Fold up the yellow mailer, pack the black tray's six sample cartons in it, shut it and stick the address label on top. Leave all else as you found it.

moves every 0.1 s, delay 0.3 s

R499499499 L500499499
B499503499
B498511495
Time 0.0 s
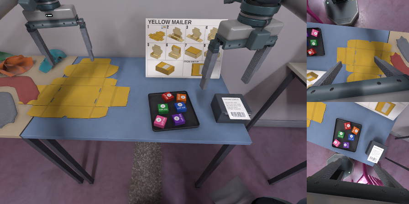C546 R554573338500600500597501522128e629544328 L426576372500600499402500478128e381543309

L498499498 B497523490
B495535485
B493544481
B492552478
B491558475
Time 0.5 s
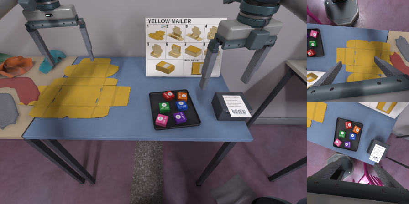C547 R553574337499600499597501522128e627544328 L425576372500600499402500478128e379543308

B491562472
R500499499 B491564472
B491564472
B491562473
B491558475
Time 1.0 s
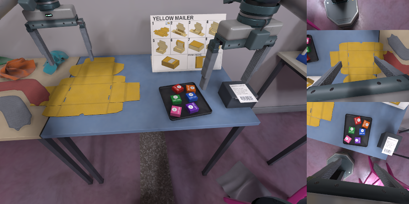C546 R554573338499600500597501522128e628544328 L426576372500600499402500478128e380543309

B492552478
B494544481
B495534485
B496523490
B498512495
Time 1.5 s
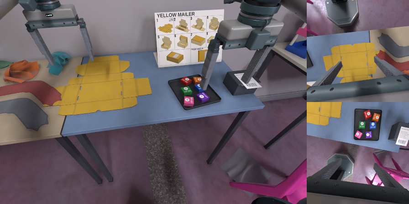C546 R554573338500600500598500522128e630544329 L426576372501600499402500478128e382543309

hold
hold
hold
hold
hold
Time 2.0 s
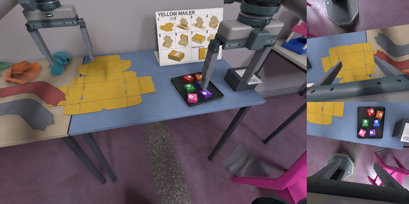C546 R554574338500600500598501522128e629544328 L426576372500600499402500478128e381543309

hold
R500496499e499498501 L500496499e502498501
R500491499e499493501 L500491499e502492501
R500484499e499487501 L500484499e502486501
R499478498e498482502 L500478498e502481501
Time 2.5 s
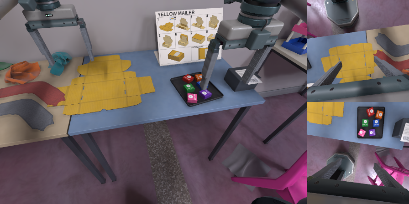C546 R554573338500600500597501522128e629544328 L426576372500600499402500478128e381543309

R499472498e497478502 L500473498e502476502
R499472499e498476502 L499472499e502475502
R499472499e499474501 L499472499e502474501
R499476499e499477501 L499475499e502477501
R500477499e499479501 L500477498e502479501
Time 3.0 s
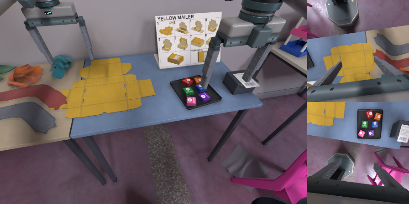C546 R554572338499600500597501522128e628543328 L426574372500600499402500478128e381542309

R500478498e499481501 L500478498e501480501
R500476498e499479501 L500477499e502478502
R499476498e499478501 L499476499e501477501
R499474499e498477501 L499475499e501476502
R499474499e499476501 L499474498e501476501
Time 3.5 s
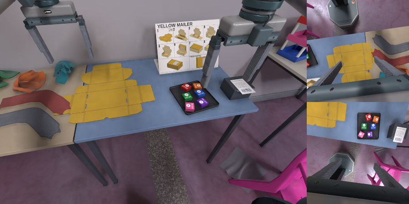C547 R554572338500600499597501522128e629544328 L426574372500600499402500478128e381543309

R499474499e499476501 L500474498e502475502
R499475499e499476501 L500474498e502476501
R500476498e499478501 L500476499e502477501
R500475498e499478501 L499476499e502478501
R500477498e499479501 L499477499e502479501
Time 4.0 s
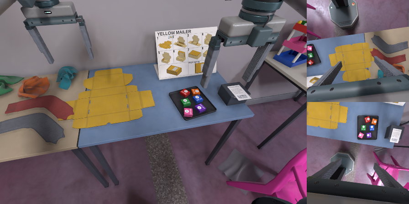C546 R554572338499600500597501522128e628543328 L426574372500600499402500478128e381542309

R499478499e499480501 L499479498e501480501
R499479499e499481502 L500479498e501480501
R499476499e498478502 L500476498e502477501
R499477498e499479501 L500477499e502478502
R499477498e499478501 L499477499e502478501
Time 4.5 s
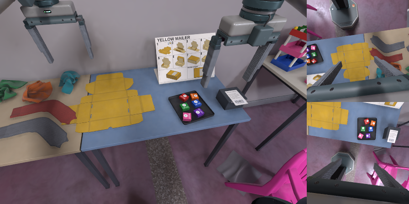C546 R554571338499600500598501522128e629543328 L426574372500600499402500478128e381542309

R500479498e499481501 L499480498e501480501
R500483499e500483500 L499483498e500482501
R500489499e499489501 L500489498
R499495499e500496501
Re499499501
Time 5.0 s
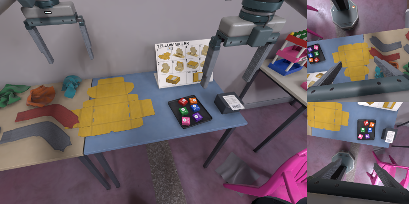C546 R554572337500600500597501522128e629543328 L426574372500600499402500478128e381542309

L499499499
hold
hold
R491501499496501501460e495497504
R480504500491502503460e492495507
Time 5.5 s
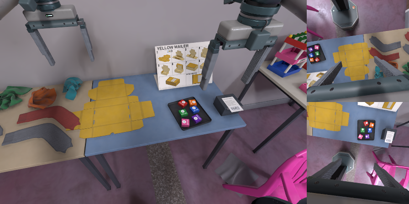C547 R554574338499600499597501522128e629544328 L426576372500600499402500478128e381543308

R465507499485503507460e486490510
R452508497480505510460e483487512
R436505493475508514460e475496519
R422500489471512517460e468510525 L499500499500500500460
R408491488465517520460e461523529 L495506499502500500460e495500497
R399481490461521522486e457531529 L491515501503500501460e489498492
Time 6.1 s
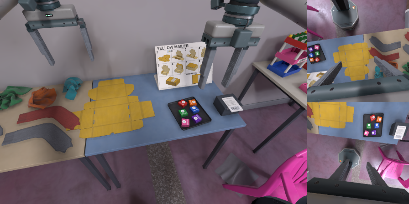C547 R541576337491597480598513516043e623540332 L426576372500600499402500478128e381543309

R396471500458525522500e457535526 L482528503506500501460e477495482
R397465510457529521500e459538522 L475540504508500501460e471498477
R402462525456532518500e461539518 L468548504510500501460e466509472
R407461538455533516500e464539514 L466551503511500502460
R415464554455535513500 L465553504511500502483
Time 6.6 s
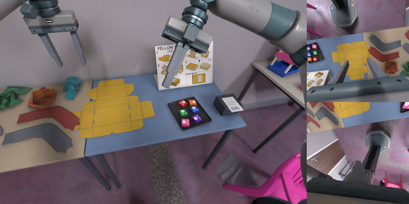C547 R500570334454566441588538473000e604551344 L422583373499600504402500478046e374542303

R424468568455536511500 L466553506511500502500
R433478582455537508500 L466553506511500502500e477540475
R441488592455538507500 L466553505512501502500e478539473
R450503601455538505500 L466553504512501502500e481536474
R460518605455538503500 L466554504512500503500e482532472
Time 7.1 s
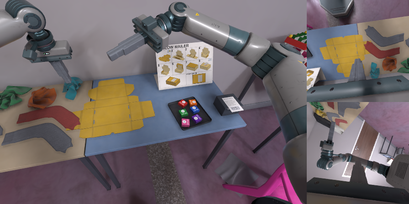C547 R461555356415512449553513416000e590566349 L407606376496598520402500478000e361554291

R472533608455539501500 L467554503511500503500
R484545609455539499500 L468554504511500502500
R496559605455539498500 L469553505511500502500
R506571598456539497500 L468553506512500502500
R517584586456539496500 L467553506512500503500
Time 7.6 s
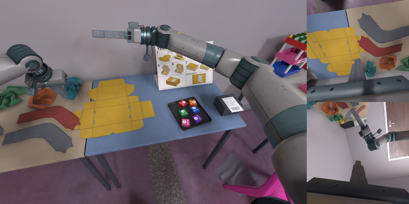C547 R442559396400491497507457410000e580574350 L393629378492594535402500478000e354566281

R528593573457539495500 L466552505511500503500e497527482
R536598555459537494500 L469549505511500503500e499525485
R541599540461535493500e463468506 L471546504510500502500
R540588523466531493500 L478536503508500501500
R536572510472526493500 L486523503506500501500
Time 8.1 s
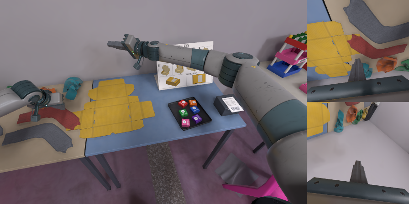C547 R444592438415514551465413466000e569570353 L378653381489586549402500479000e351579270

R532561501476522493500 L493513502
R529556497477520493500 L496508502503500501500
R528550492479519494500 L497505501
R528543488481518494500e459483496 Le502503502
R528541484482517494500e473496496 L500499500
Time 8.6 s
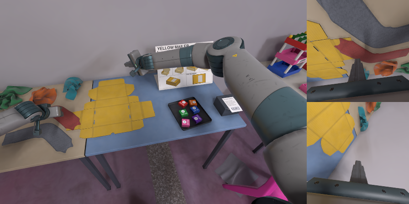C547 R460632449447553566456416532000e553557354 L369669383488580559402500479000e351587265

R528541481481516494500e485513498
R530545474479517493500e498529499
R533551465476520493500e505541499
R532548460475520493500e505544498
R528539462478517493500e500535496
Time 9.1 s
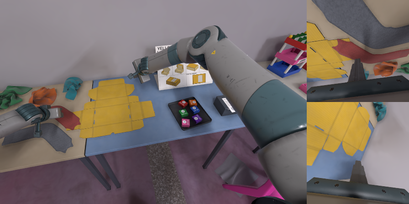C546 R472652445469575558462434565000e543556353 L368670383488579560402500479000e352588265

R521525469484513494500
R515515477489509496500
R509507486494505498500
hold
hold
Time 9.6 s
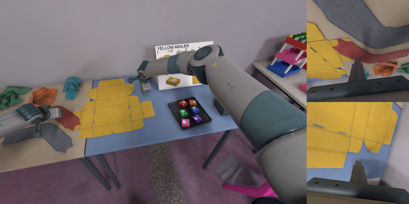C547 R484670430490593536477462590000e545567352 L368670383487579560402500479000e351588265

hold
hold
hold
hold
hold
R502498498 L502497499
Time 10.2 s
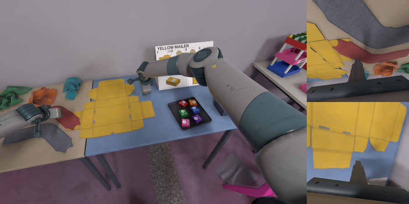C547 R485671428492594533479466592000e545568352 L368670383487579560402500479000e351588265

R503497498
L502497499
hold
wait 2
R493499494499503501540
R483500488498506503540
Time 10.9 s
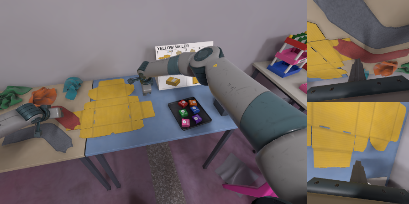C547 R486671428492594533479466592000e546567353 L368670383487579560402500479000e351588265

R467499478497511507540
R454499470496516511540e477504497
R441500461495521514540e471503495
R434501457494524516529e467504493
R431501454493525516500e464506491
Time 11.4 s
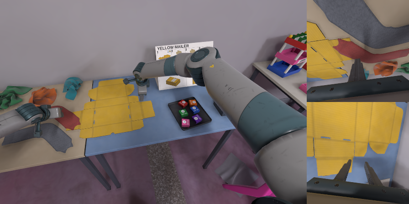C547 R476671422489594531493468595081e541567352 L368670383487579560402500479000e351588265

R430500454493525517500e464507490
R429500455493524517500e463508487
R430500457493524517500 L502499499
R433500459493523516500 L502506499
R439501463494522514500 L502513500
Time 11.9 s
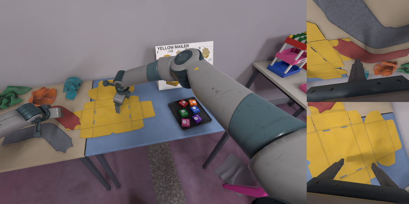C546 R445672402477593528535481592110e527568348 L368670383487579560402500479000e351588265

R452505470495517511500 L501518501500499500500
R467511479497512508500 L501520501
R483518488499506505500 L501520500
R494524494 L502519500
R500524498 L501518499
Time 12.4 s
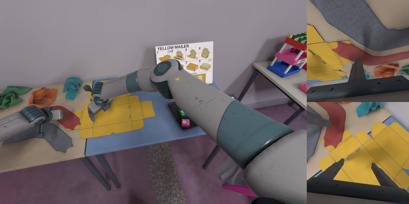C546 R420675388468591528563498578110e513574341 L369676383487579559402500478000e354591267

R501521499500500501500 L501516500
R502513499 L499510505
R502512500 L496510512
L492510520
L489510525
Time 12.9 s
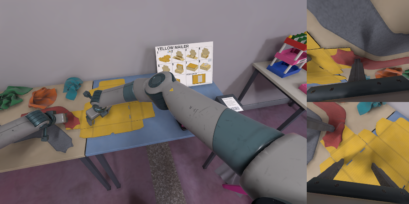C546 R417682387466590528565500576109e510581339 L368682385487579560402500478000e355595268

L487510527
L485510527e517499527
L485510527
L484510527
L484509527
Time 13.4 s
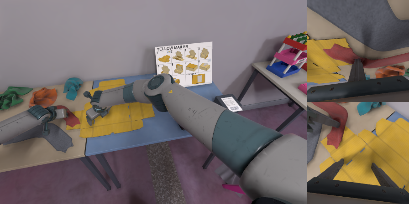C546 R416682389466589529565500576109e508583339 L364682396488579560402501479000e359595278

R500501502500500500500 L502502496500500500500
hold
R500501499
hold
hold
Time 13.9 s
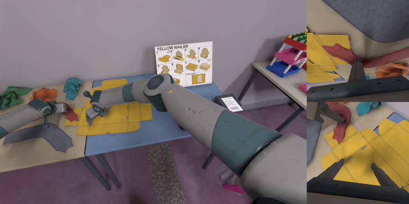C546 R416681388466589529566500576110e509582338 L362681399488579560402502479000e362593280

L502502497
hold
hold
hold
hold
hold
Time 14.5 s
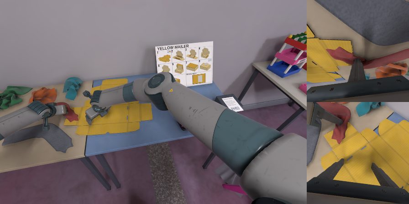C546 R416681388465589530565500576110e510581338 L363681398488578561402502479000e362594279

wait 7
R501495498 L501495498
R500489499500500500500 L502488498498500500540
R494486501502501503500 L505482496496498499540
R487488503505502505500 L510481494494495497529
R481494504507504508500e492513491 L519488489487490494500
R478499505508504508500 L526495485481486492500
R482505503506503507500 L534501481475483490500
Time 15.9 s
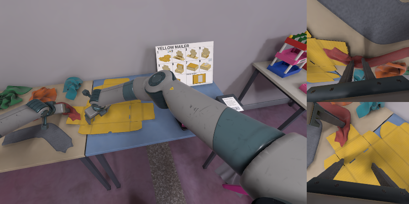C547 R415679388464588531566501575110e510579338 L364678397488580558403502477045e361591279

R489508501504502504500 L537503478472480488500
R496510500 L539503477472480488500
R500509499 L538501478474481489500
R501506498 L531500482479485491500
L521499488485490494500
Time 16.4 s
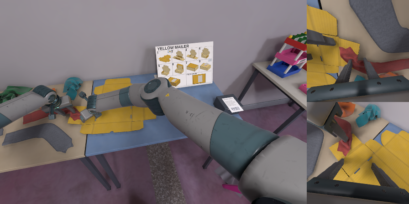C547 R407680390458582540569500572110e506586334 L376677390491596527411505454045e370587292

L511500493491494497500
hold
hold
L500500499500500500500
R502505498501500499500
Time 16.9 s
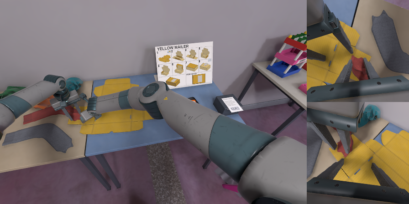C546 R406681390457581540570501572110e505587334 L386678385499600501422500438045e380588301

hold
L501499500
hold
hold
hold
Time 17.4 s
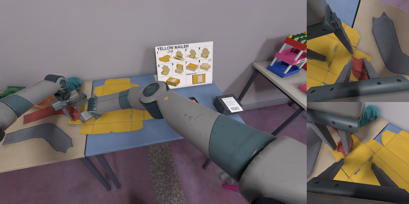C546 R406681390457581540570501572110e505587334 L386678385499600501422500438045e380588301

L500499499
L499500499
hold
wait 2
L504500501500504500500
L507500502499509499500
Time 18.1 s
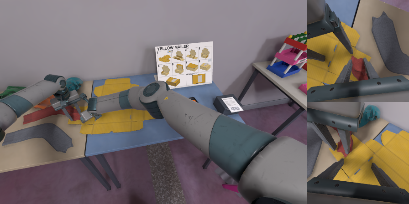C546 R406681390457581540570501572110e505587334 L386678385499600501422500438045e380588301

L511501504498514499500
L512503505498517498500
L511506504498514499500
L506509502499509500500
L503511500
L501510499500501500500
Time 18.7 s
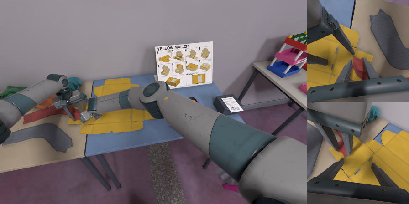C546 R406681390457581540570501572110e505587334 L389679386500600499414500450045e383588304

L500506499
hold
L501503499
hold
hold
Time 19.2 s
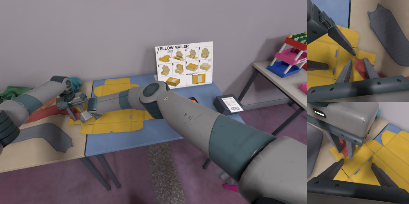C546 R406681390457580541570501572110e505587334 L390682387501600498410500457045e387590306

hold
hold
hold
hold
L501501499
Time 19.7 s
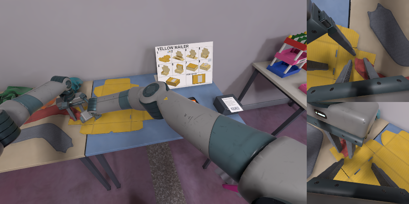C546 R406681391457580541570501572110e505587334 L390682387500600498410499456045e387590306

hold
hold
L501502499500500499492
hold
L502501499500500499491
hold
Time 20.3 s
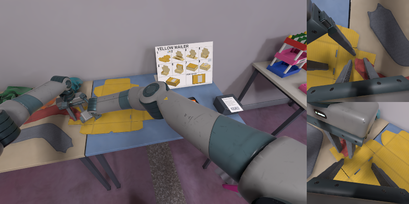C546 R406681390457580541570501572110e505587334 L390682387500600498410499457045e387590306

L502501499500500500490
hold
L500502499500500500491
hold
L499501498500500500494
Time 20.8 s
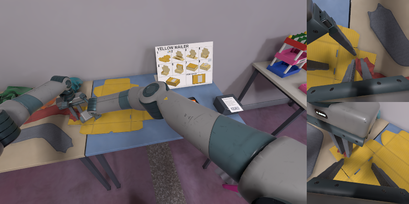C546 R406681390457580541570501572110e505587334 L390682387501600498410500457021e387590306

hold
L498502498500499500494
L498502498500499500494
L499502498500499500495
L499502498499499500495
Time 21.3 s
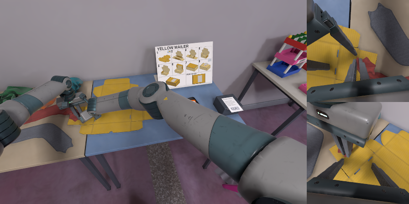C546 R406681390456580541569501572110e505587334 L390682387501600499409500458010e387590306

L499501498
hold
hold
hold
L499499498
